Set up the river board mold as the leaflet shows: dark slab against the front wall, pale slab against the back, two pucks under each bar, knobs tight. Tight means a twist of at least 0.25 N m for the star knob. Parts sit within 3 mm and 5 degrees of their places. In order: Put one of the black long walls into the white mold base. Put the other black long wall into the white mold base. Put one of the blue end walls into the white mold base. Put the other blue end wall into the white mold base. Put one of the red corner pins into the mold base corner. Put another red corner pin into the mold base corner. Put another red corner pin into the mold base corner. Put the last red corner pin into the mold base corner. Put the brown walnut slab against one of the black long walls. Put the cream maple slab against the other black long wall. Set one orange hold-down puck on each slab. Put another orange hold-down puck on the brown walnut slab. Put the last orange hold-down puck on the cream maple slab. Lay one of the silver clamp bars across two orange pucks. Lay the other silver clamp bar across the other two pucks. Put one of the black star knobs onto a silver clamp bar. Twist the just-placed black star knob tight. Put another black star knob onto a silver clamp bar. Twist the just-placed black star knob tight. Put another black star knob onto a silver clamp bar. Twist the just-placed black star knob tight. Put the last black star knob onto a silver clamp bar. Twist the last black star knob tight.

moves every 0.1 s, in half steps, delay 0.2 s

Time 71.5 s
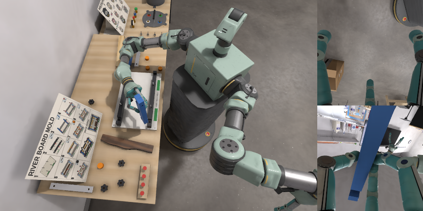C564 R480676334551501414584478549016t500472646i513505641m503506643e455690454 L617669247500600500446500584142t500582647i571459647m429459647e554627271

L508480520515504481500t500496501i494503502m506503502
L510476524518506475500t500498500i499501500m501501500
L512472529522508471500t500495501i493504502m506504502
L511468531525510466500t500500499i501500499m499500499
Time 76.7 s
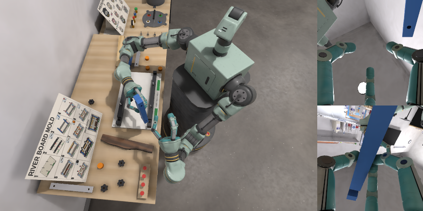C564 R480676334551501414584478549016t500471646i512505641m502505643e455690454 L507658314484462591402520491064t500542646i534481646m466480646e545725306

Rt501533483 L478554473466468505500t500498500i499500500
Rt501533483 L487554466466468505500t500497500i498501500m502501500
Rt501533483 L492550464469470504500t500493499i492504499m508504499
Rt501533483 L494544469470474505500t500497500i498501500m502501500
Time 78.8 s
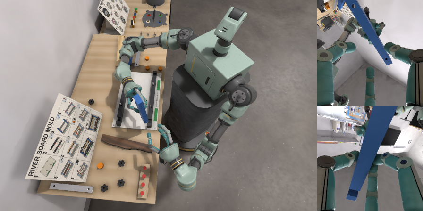C564 R480676334551501414584478549016t500471646i512505641m502505643e455690454 L497679305448501585415500448061t500538647i533481647m467481647e563728292

Rt502533483
Rt502533483
Rt502533483 L500498504m501500500
Rt502533483 L496496512
Rt502533483 L491496522t500499500i499501500
Rt502533483 L485496533501498498500e478506525
Rt502533483 L479496539m501501500
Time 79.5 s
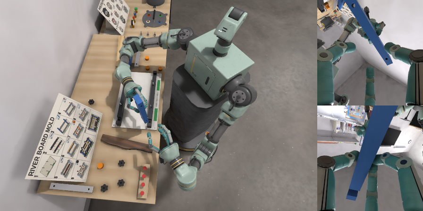C564 R480676334551501414584478549015t500471646i512505641m502505643e455690454 L497679305448501585415500448060t500538647i533481647m467481647e563728292

Rt502533483 L475496543
Rt502533483 L473496547501500498500t500499500i499500500
Rt502533483 L473498547
Rt502533483 L474500549t500498500i499501500m501501500
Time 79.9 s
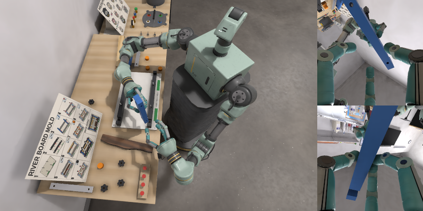C564 R480676334551501414584478549015t500471646i512505641m502505643e455690454 L494679311447501585415501447058t500537647i532482647m468482647e560729296

Rt502533483 L474500549503500499500i499501500e473506538
Rt502533482 L473500547i499501500
Rt502533482 L476498541501500498500
Rt502533483 L480498533
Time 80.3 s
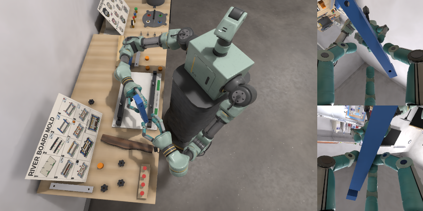C564 R480676334551501414584478549015t500471646i512505641m502505643e455690454 L489679319447501585415502447056t500536647i531482647m469482647e556730301

Rt502533483 L487496525
Rt502533483 L494496515
Rt502533483 L498496508
Rt502533483
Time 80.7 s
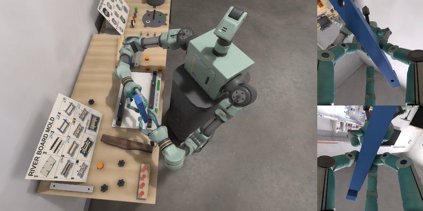C564 R479676334551501414584478549015t500471646i512505641m502505643e455690454 L485679325447501585415503447055t500535647i531482647m469483647e553731306

Rt502533483
Rt502533483
Rt502533483
Rt502533483
Rt502533483
Rt502533483m515468474 L504498500
Rt502533483
Rt502533483
Rt502533483 L503498499
Rt502533483
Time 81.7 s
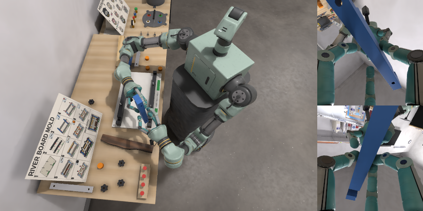C564 R480676334551501414584478549015t500471646i512505641m502505644e455690454 L484679326447501585415503447055t500535647i531482647m469483647e552731306

Rt502533483 L503498499
Rt502533483
Rt502533483
Rt502533483 L501498503
Rt502533483 L499498506
Rt502533483 L496496512
Rt502533483 L497496514
Rt502533483 L497496514
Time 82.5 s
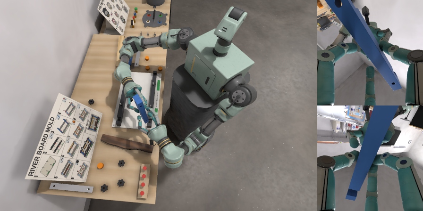C564 R480676334551501414584478549015t500471646i512505641m502505644e455690454 L484679326447501585415503447055t500535647i531482647m469483647e552731306

Rt502533483 L495496513
Rt502533483 L496496512
Rt502533483 L495496509
Rt502533483 L499496506
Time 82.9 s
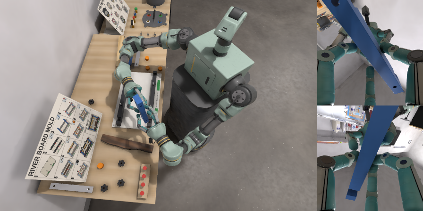C564 R480676334551501414584478549015t500471646i512505641m502505644e455690454 L483679329447501585415503447055t500535647i531482647m469483647e551731308

Rt502533483
Rt502533483
Rt502533483
Rt502533483
Rt502533483
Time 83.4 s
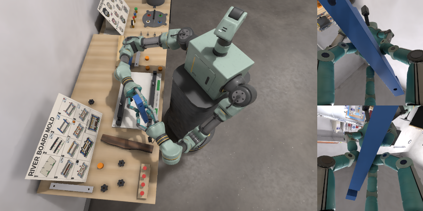C564 R479676334551501414584478549015t500471646i512505641m502505644e455690454 L482679330447501585415503447055t500535647i531482647m469483647e551731309

Rt502533483 L503498499503500499500
Rt502533483 L505500496
Rt502533483 L506502497504500497500
Rt502533483 L506502497
Rt502533482
Rt502533482
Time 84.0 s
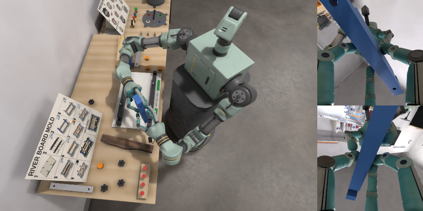C564 R479676334551501414584478549015t500471646i512505641m502505644e455690454 L482679329447500585415505447055t500535647i531482647m469483647e551731309

Rt502533483
Rt502533483
Rt502533482 Lt500496500i497502500m503501500
Rt502533482 Lt500494500i495503500m504502500
Rt502533483 Lt500494500m504502500
Rt502533483 Lt500494500i495502500m504502500
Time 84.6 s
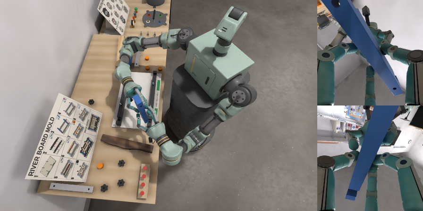C564 R480676334551501414584478549015t500471646i511505641m502505644e455690454 L482680329447500585415505447053t500534647i530483647m470483647e551731309

Rt502533483 Lt500494500i495502500m504502500
Rt502533483 Lt500499500i495503500m504502500
Rt502533483 Lt500500499i495503500m504503500
Rt502533483 Li495503500m504503500
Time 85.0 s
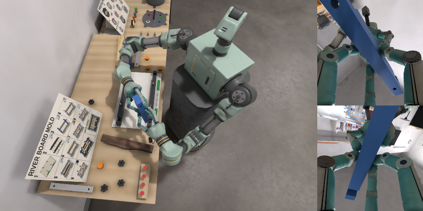C564 R480676334551501414584478549015t500471646i511505641m502505644e455690454 L482680329447500585415505447039t500527647i523486647m475486647e551731309

Rt502533483 Li495503500m504503500
Rt502533483 Li495503500m504502500
Rt502533483 Li495503500m505502500
Rt502533483 Lt500499500i495504500m501500500
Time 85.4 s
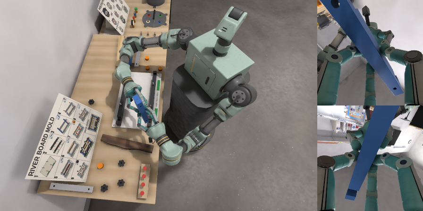C564 R479676334551501414584478549015t500471646i511505641m502505644e455690454 L482680329447500585415505447033t500529647i518489647m479489647e551731309

Rt502533483 Li498502499m502501499
Rt502533483 Lt500487495i486509491m515508492
Rt502533483 Lt500475488i473517479m529516481
Rt502533483 Lm525515484
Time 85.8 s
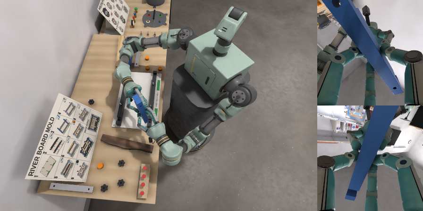C564 R479676334551501414584478549015t500471646i511504641m502505644e455690454 L482680329447500585415505447029t500529647i515491647m481489647e551731309

Rt502533483 Lt500475488i484517487m513514490
Rt502533483 Lt500475488i486517488m510514492
Rt502533483 Li487518488m509515492
Rt501520492i486493491m511480486 Li487519488m509516492
Rt500502499i498499499m501498499
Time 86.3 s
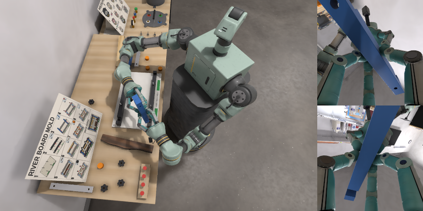C564 R480676334551501414584478549015t500471646i511505641m501505644e455690454 L482680329447500585415505447016t500527646i505492643m493492642e551731309

Rt500499500i501501500m499501500 Lt500474487i488520487
Rt500498500i502502500m498501500
Rt500498500i503502500m497501500 Lt500472486i490520487m508516491
Rt500494500i507505502m490504501
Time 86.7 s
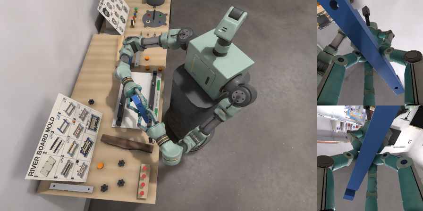C564 R479676334551501414584478549018t500468646i512505641m500506644e455690454 L482680329447500585415505447015t500527646i505492643m493492642e551731309

Rt500488500i514509504m473511501 Lt500471485i490521488m507517492
Rt500491500i513509504m472512501
Rt500497500i510507503m480508501 Lt500473486i491521489m505517493
Rt500504500i506504502
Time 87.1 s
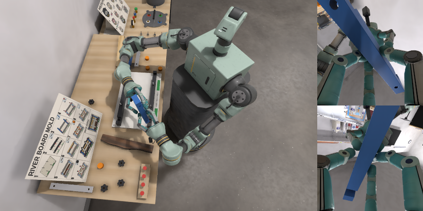C564 R480676334551501414584478549043t500458646i523512644m483513645e455690454 L482680329447500585415505447015t500527646i505492643m493492642e551731309

Rt500506500 Lt500472486i492522489
Rt500506500 Lt500471485i493522489m504517493
Ri501501500
Lt500472486i494522489m503517494
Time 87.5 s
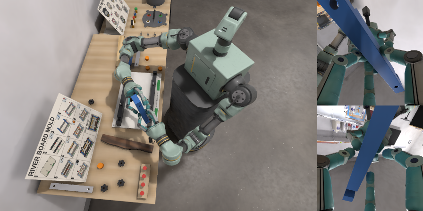C564 R480676334551501414584478549056t500461646i530517647m470518646e455690454 L482680329447500585415505447015t500527646i505493643m493493643e551731309

hold
Li494522490m502518495
hold
hold
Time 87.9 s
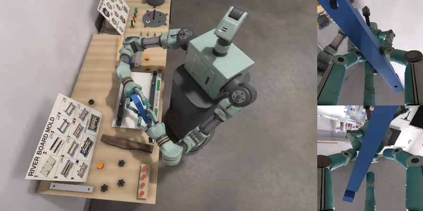C564 R480676334551501414584478549055t500464646i531518647m469518646e455690454 L482680329447500585415505447015t500527646i505493643m492493643e551731309

R503500499
R504500497
hold
hold
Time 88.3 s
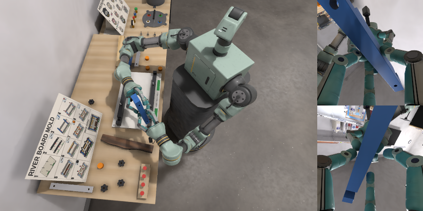C564 R479676334551501414584478549055t500464646i531518647m469518646e455690454 L482680329447500585415505447015t500528646i506493644m492493643e551731309

Lt500470484i493522488m503518492
Lt500468482i489524486m507520490
Lt500466480i486525482m510522487
R504498502t500500501 Lt500465479i485526481m511523486
R501498507 Li486526481m510523486
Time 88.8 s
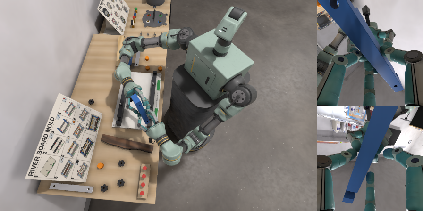C564 R479676334551501414584478549055t500464646i531518647m469518646e455690453 L482680329447500585415505447015t500528646i506493643m493493643e551731309

R496498516
R488498527 Lt500464479i487527482m509523487
R481498540 Lt500468483i492524487m504520491
R473500556t500500499 Lt500472486i495520491m501517495
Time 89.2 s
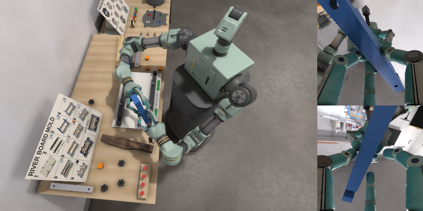C564 R479676335551501414584478549055t500464647i531518647m469518646e455690454 L482680329447500585415505447015t500528646i505493643m492494643e551731309

R465500570
R457502586502500501500
R455502598506502501500 Lt500470484m501517494
R458506605515504506500
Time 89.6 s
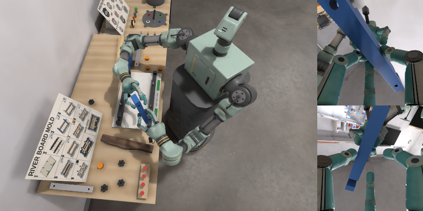C564 R475677343551501414584478549055t500464646i531518647m469518646e457690462 L482680329447500585415505447015t500528646i505493643m492494643e551731309

R466508607527506510500 L502498501498498499500
R477510608534506513500 L502498501497498496500
R482512611538506513500 L500500500495496493500e493494496
R484514611540506514500 L500500500494494490500
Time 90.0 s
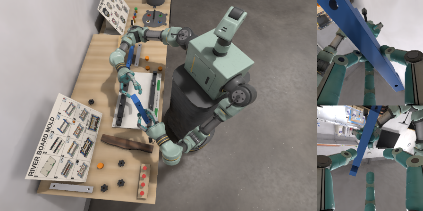C564 R468678358549506413585477547055t500464646i531518647m469518646e462685477 L482680329447500585415505447015t500528646i505493643m492494643e551731309

R482514611540508514500 L499500502491492486500
R483516609540508514500 L496500503489490483500t500468482i492522488m505519492
R484516607540508514500 L495502504488490480500t500469483i494521489m503518493
R484516607540506514500 L494502506484490478500t500467482i491523487m506520491
